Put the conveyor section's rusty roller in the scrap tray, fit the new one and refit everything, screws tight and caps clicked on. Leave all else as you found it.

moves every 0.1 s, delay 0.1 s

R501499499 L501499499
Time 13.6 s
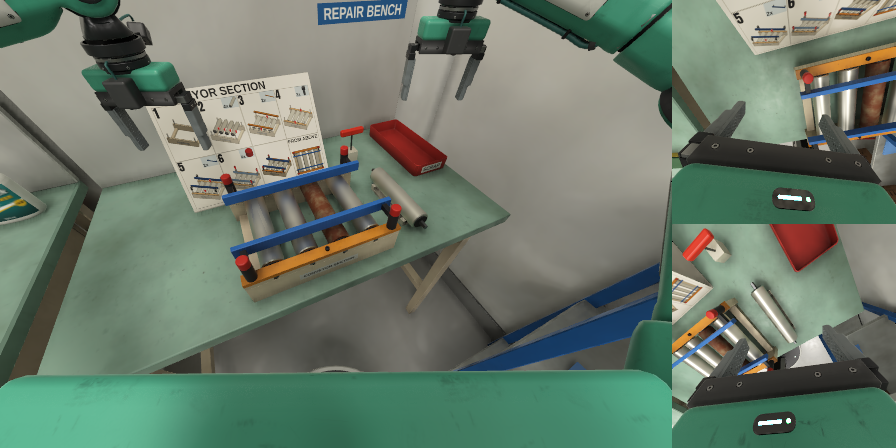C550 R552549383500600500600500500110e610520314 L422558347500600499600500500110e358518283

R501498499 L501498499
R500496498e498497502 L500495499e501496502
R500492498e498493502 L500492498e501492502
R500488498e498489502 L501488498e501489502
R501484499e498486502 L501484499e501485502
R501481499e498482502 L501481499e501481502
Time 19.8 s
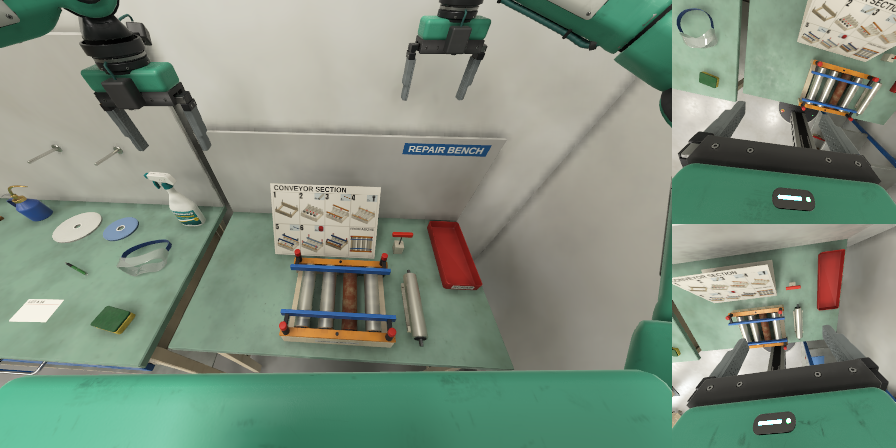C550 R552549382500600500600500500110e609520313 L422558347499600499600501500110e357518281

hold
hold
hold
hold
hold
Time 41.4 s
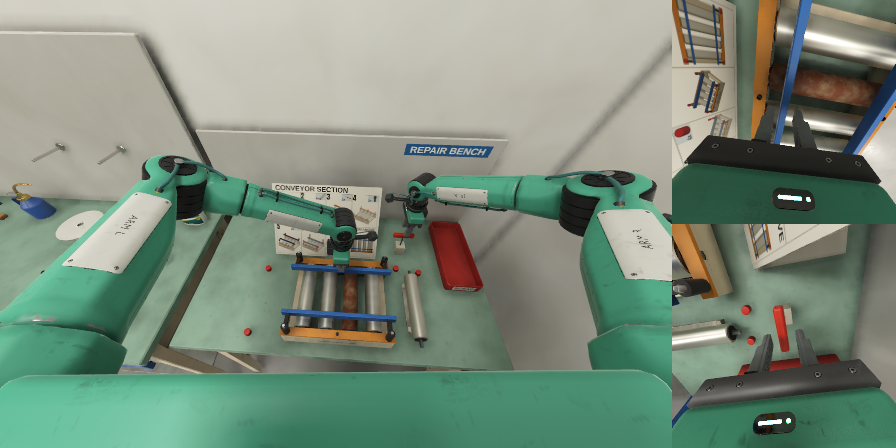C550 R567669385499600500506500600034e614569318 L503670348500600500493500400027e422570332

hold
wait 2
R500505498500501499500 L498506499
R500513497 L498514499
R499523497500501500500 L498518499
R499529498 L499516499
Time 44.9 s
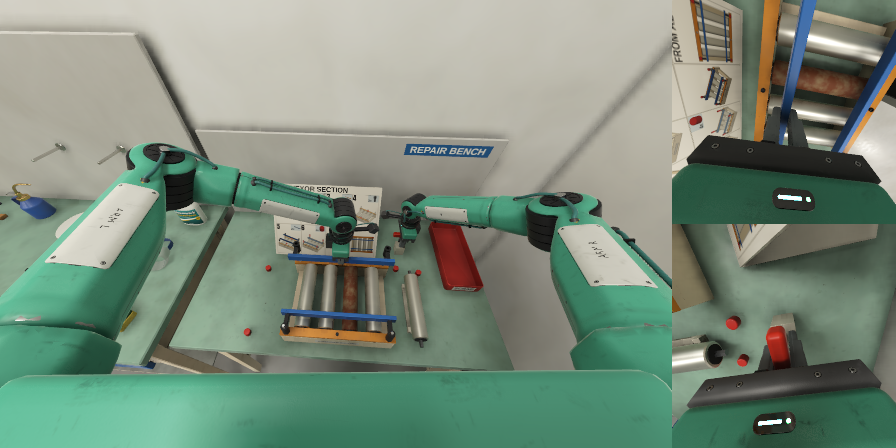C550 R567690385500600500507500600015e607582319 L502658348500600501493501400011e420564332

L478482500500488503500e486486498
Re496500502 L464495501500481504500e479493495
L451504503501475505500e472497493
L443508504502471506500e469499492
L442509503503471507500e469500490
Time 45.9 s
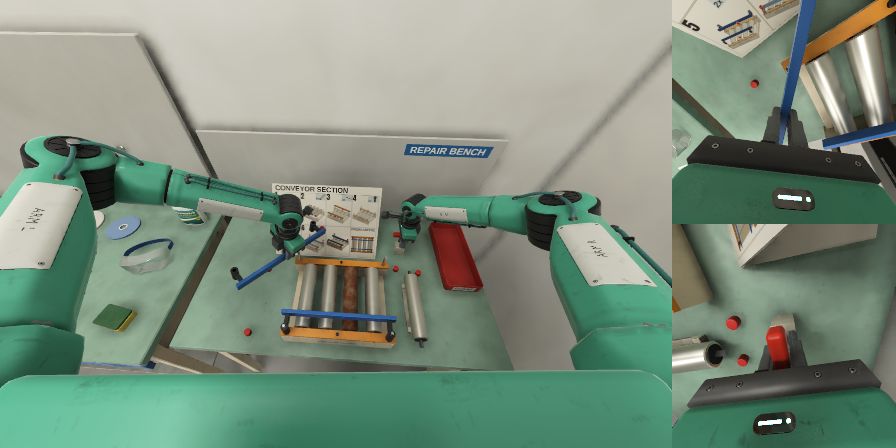C550 R567690385500600500507500600015e607581319 L454659351479598502572517433011e393556324

L450509502506475506500
L461506501505481505500
L475504501504487503500
L482502501504491502500
L483502500503491502500e490511493
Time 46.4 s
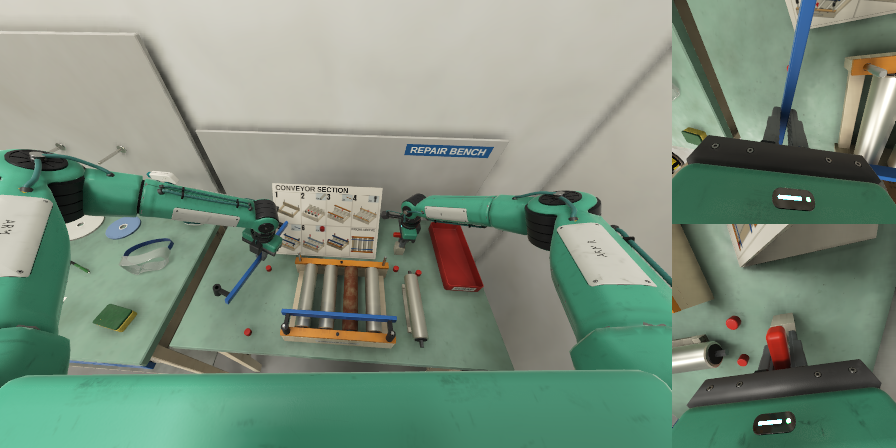C550 R567690385500600500507500600015e607581319 L434664353471596502589528465011e382558318

L475504500504488503500e488514491
L468507501506484504500e487511490
L471506502506486503500e491504493
L481506500504491502500e495504496
L490509500502495502500e502507501
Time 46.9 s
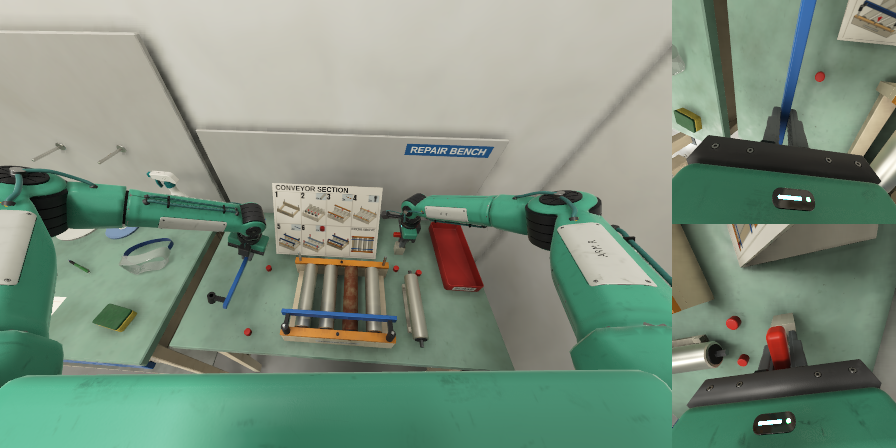C550 R567690385500600500507500600015e607581320 L421667354465594503593535489011e375562313

L495515499
L498526499500499500500
L499537498
L500542498501500500500e515526507
L500542499e518526508
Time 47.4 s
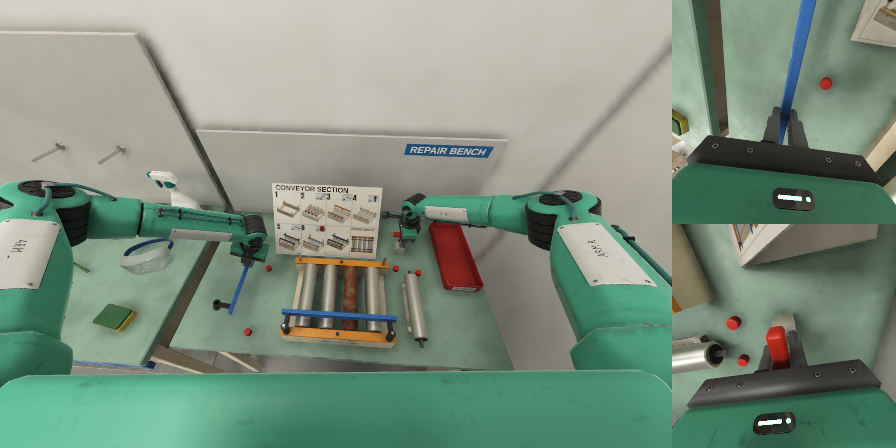C550 R567690385500600500507500600015e607581320 L418681354464593502593536493011e376569313

L501540499e514529503
L500537499e509535497
L500528498e507529496
L499517498
L500508499
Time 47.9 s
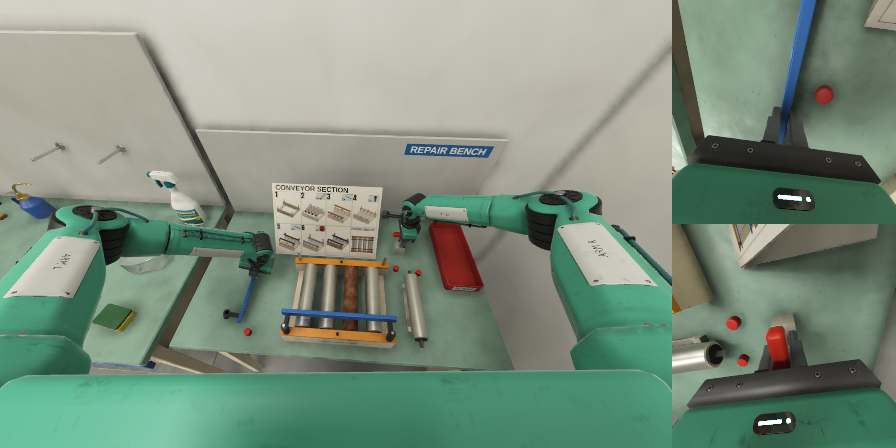C550 R567690385500600500507500600015e607581319 L419700354464593503593536493011e382584314

hold
hold
hold
L500501499500500499513
hold
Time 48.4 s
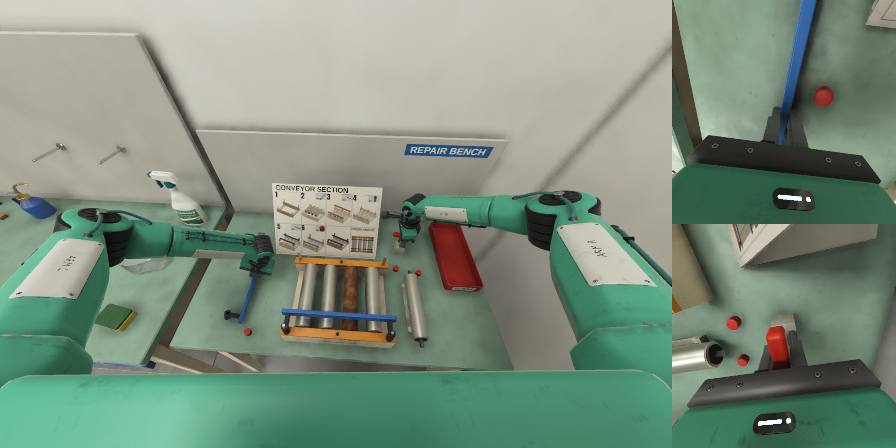C550 R567690385500600500507500600015e607581320 L419701354463593503593537493013e383586314

L499500499
hold
L500497499
L503491499
L505485498
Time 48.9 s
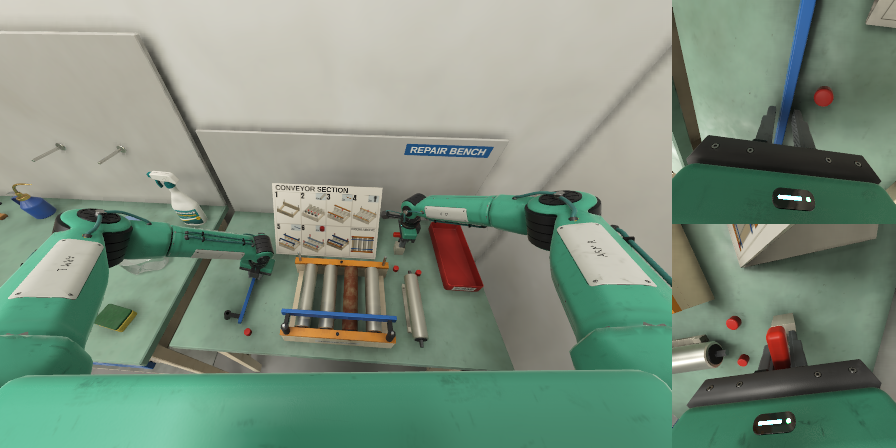C550 R567690385500600500507500600015e607581320 L419701354464593503593536493024e383586313

L507485497
L507487496499502500500
L509489495498504499500
L513490492497507499500
L523488485495513497500e506494506
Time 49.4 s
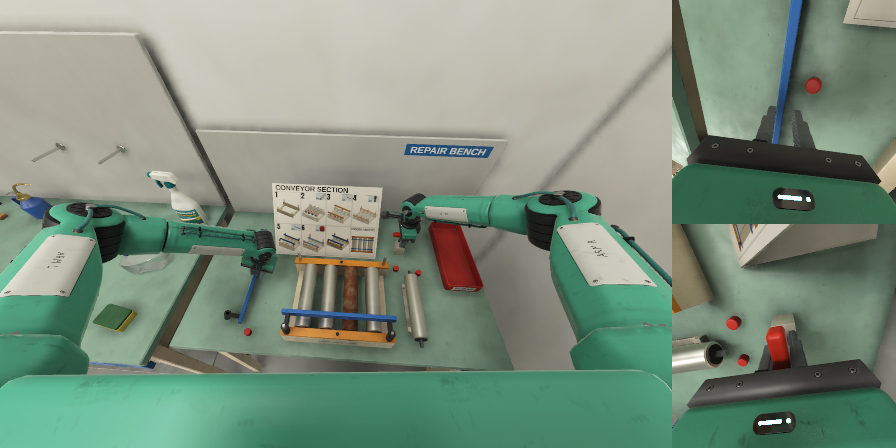C550 R567690385500600500507500600015e607581320 L423694353465594503593535489024e381583314

L534484480494518496500e508491508
L541481476493521495500e510491509
L544480473492524495500e512491510
L544479473492525495500e513492510
L544479473493525494500e516492511
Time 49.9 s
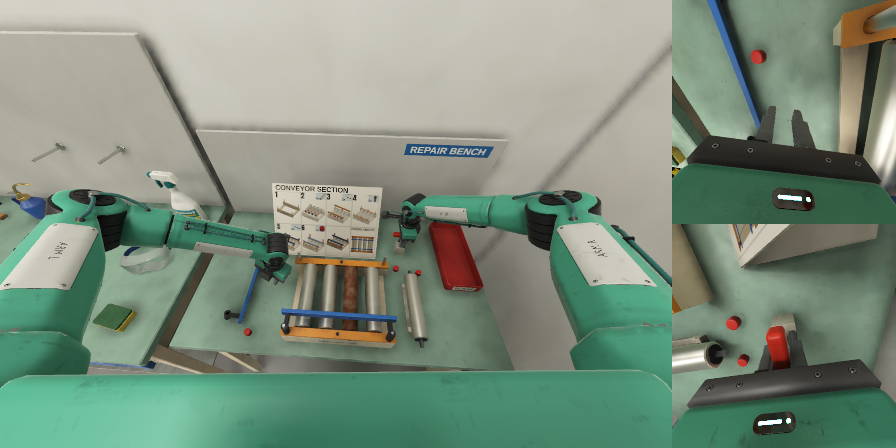C550 R567690385500600500507500600015e607581320 L442685341473596502584524451024e385578318

L545479473494525494500
L544480473494525494500
L539482476495522495500
L533485480496518496500
L524489485498513497500
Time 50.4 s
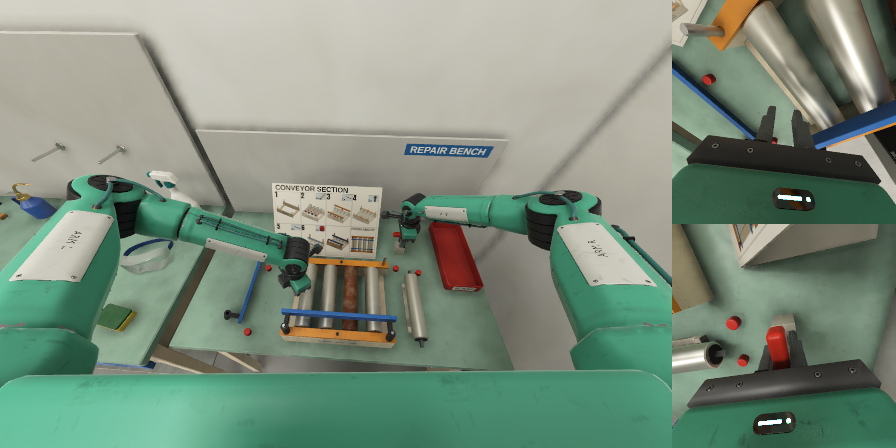C550 R567690385500600500507500600015e607581320 L465675328484599501557511418024e393574323

L515493490499509498500
L512495492499507498500e508497504
L514494490498508497500e511495505
L519492487498511497500e512498505
L522491486499513497500e515498506
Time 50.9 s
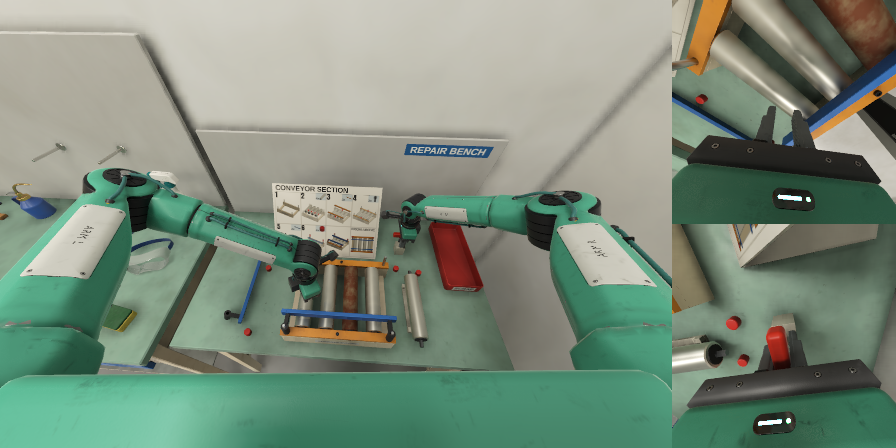C550 R567690385500600500507500600015e607581320 L474672323488599501541506409024e399572326

L517493489499510498500e512498505
L510496493499506498500
L506498494499504499500
L506499494500504499500
L507499494500504499500
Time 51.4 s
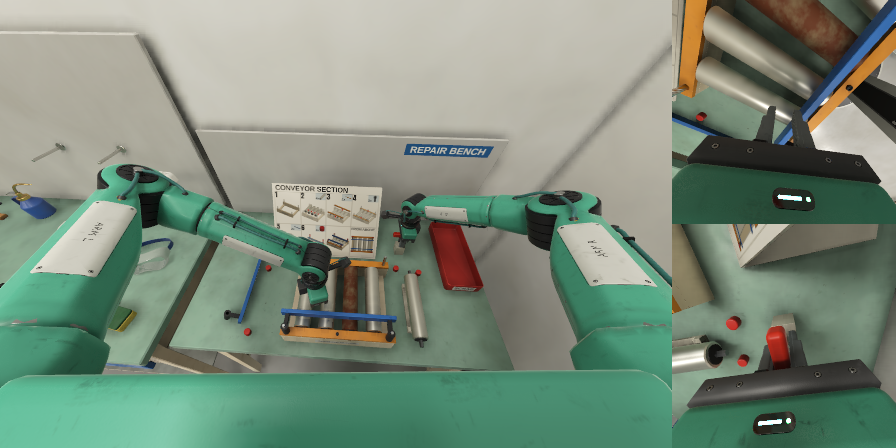C550 R567690385500600500507500600015e607581320 L482669319491600500528503404024e404572328

L509499494500505498500
L512499492499507498500
L516499489499510498500
L524499484499515497500
L531499480500518495500
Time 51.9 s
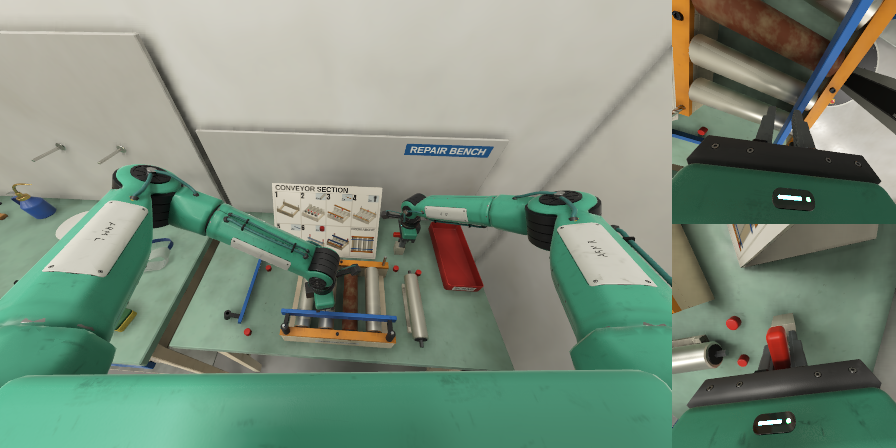C550 R567690385500600500507500600015e607581320 L489669315495600500514501401024e409573329

L528500483500516496500
L520500487500512497500
L510500493
hold
L498499499
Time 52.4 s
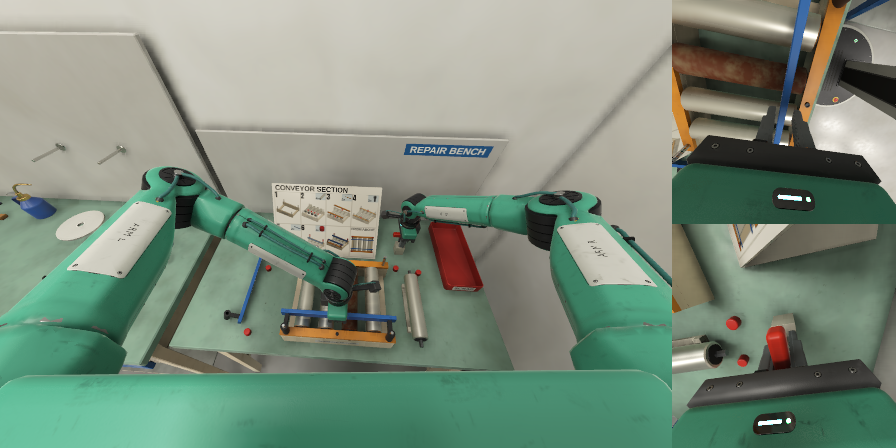C550 R567690385500600500507500600015e607581320 L500670308500600500493500400024e419575331

hold
hold
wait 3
L498500499
hold
hold
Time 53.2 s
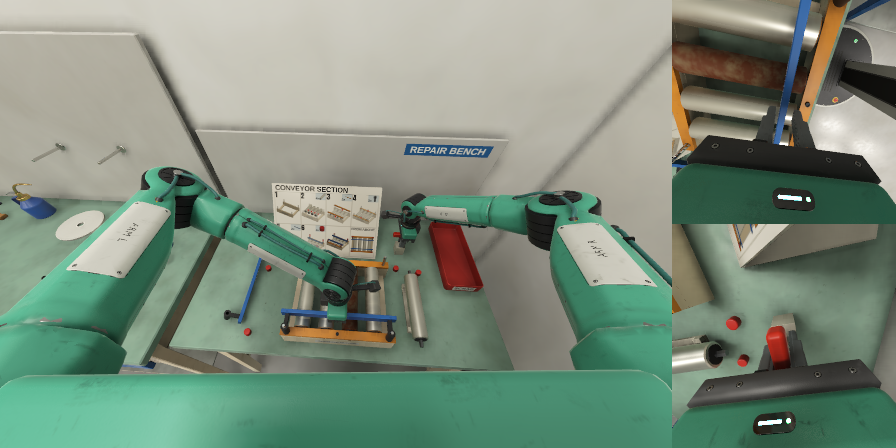C550 R567690385500600500507500600015e607581320 L499670308500600500493500400024e419575331

L499499499
hold
L499500499
L499506499
L499513499500501500500e503507499
L499517499e504508499
L499516499
L499510498
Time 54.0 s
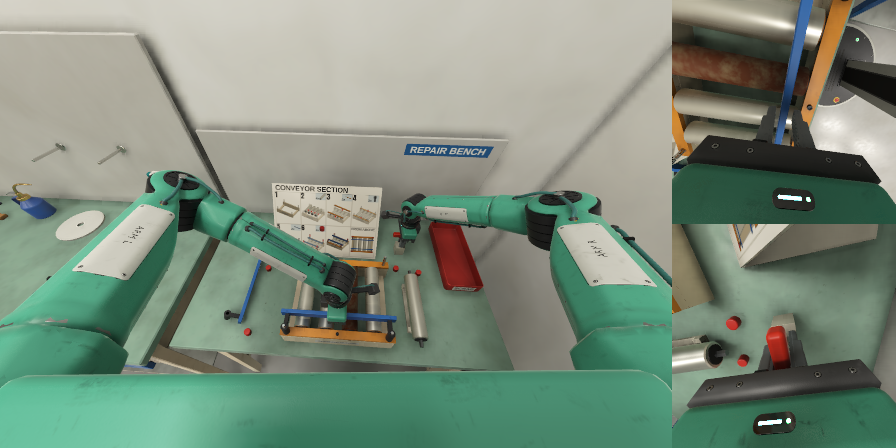C550 R567690385500600500507500600015e607581320 L499674309500600500492500400024e420578330

hold
hold
L499499499500500500476
hold
hold
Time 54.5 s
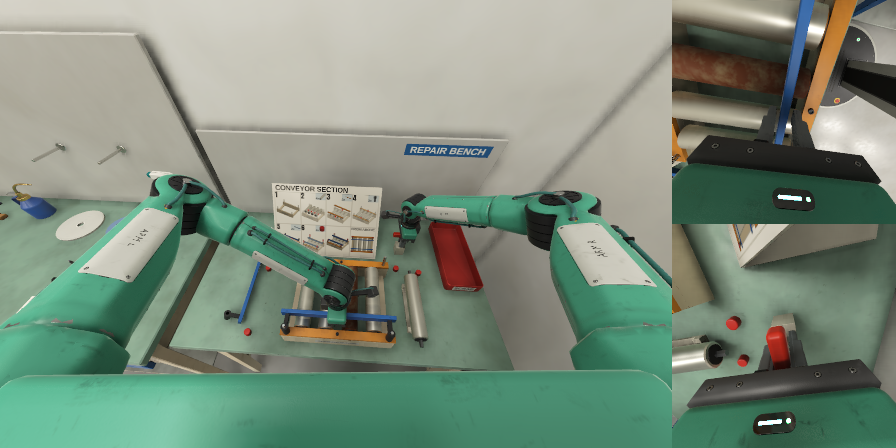C550 R567690385500600500507500600015e607581320 L499677308500600500492500400013e420580330

hold
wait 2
R499490498 L499491499
R499481498 L499480499
R499470498 L499468499
R499462498 L499460499
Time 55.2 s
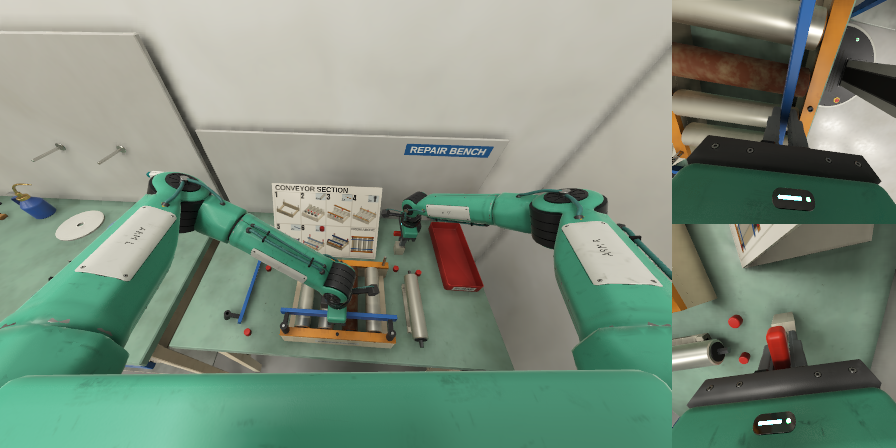C550 R567687384500600500507500600015e608579319 L499673308500600500492500400011e419577330

R499457498 L499456499500499499500e492470503
R498458496500499500500 L497459500500498499500
R493462490500495500500 L490469503500494499500
R486469482500491499500 L482482506499488497500
R477473473500486499500 L471495511498479495500
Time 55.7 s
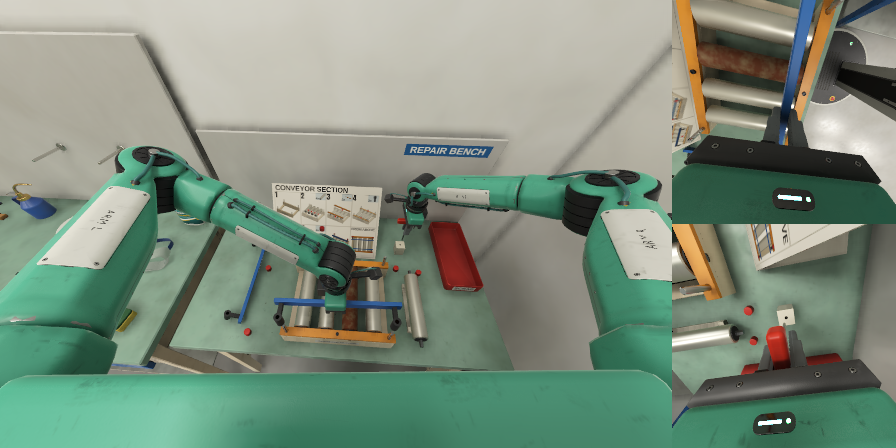C550 R566667383500600501504499600015e615567317 L498654309501600500496500400011e414564331

R471477465499482500500 L461503515498473494500
R468480460499480500500e501487500 L456508517497470493500
R468481460500479500500e498486502 L456509518496469493500
R472485464500481500500 L457510518496470493500
R477489469499484500500 L457510518495469493500e450507464
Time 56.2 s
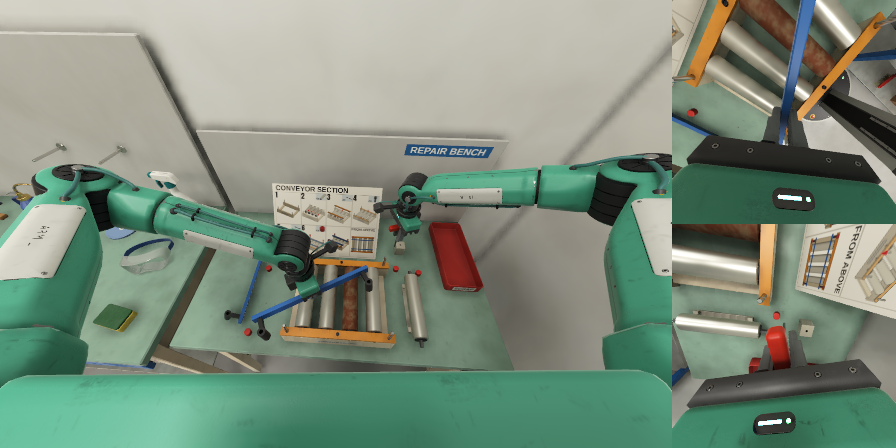C550 R552655366500600501472499596015e619558316 L479655318513599498543493410011e386568320

R485494479499490500500 L457509518494469494500e457503465
R490498486500494500500 L457509519493470494500e461504464
R491500487500494500500 L457509519492470493500e465503464
R488500483500491500500 L457510518491470493500e470502466
R481502474500486500500 L458511517491471494500e476503470
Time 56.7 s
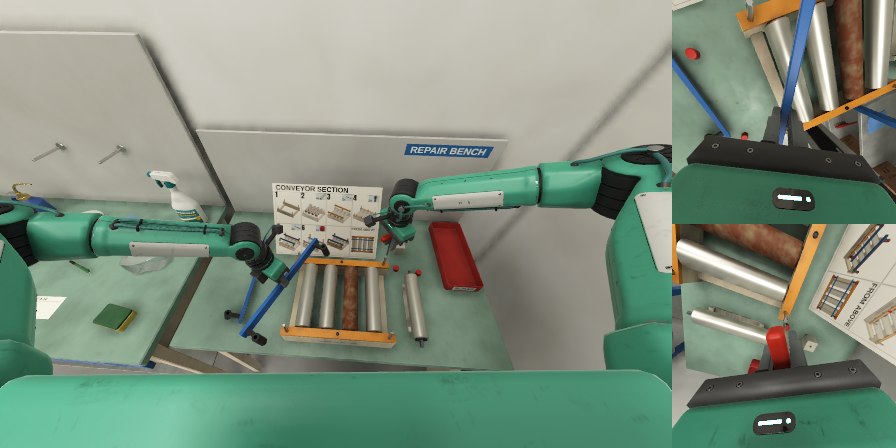C550 R543652355500600500454500589015e617556317 L457661328526597498583477449011e362570300

R474505465500482500500 L462513515491474494500e483505476
R469508459500480500500 L473514511494481496500
R467508457500478501500 L484513507497489498500
R467509457499478501500 L493512503498495499500
R469509458499478500500e469508515 L498514500499498499500
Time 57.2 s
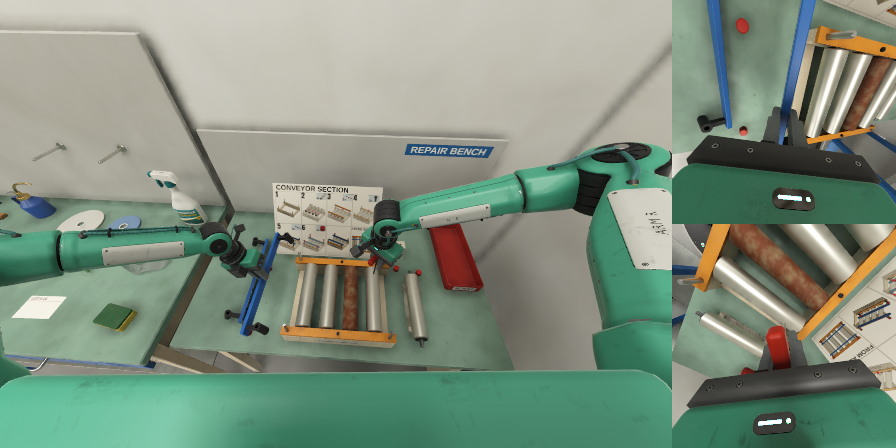C550 R529655338500600501428500569015e611558322 L440668335535594497593465489011e354572289

R469509457500478500500e467507515 L500524499500499500500
R467508457500478500500e463508515 L500534499500499500500
R467508457500478501500e461512513 L499540499
R468509458500478501500e459514511 L500542499
R470508459500479500500e459513510 L501540499
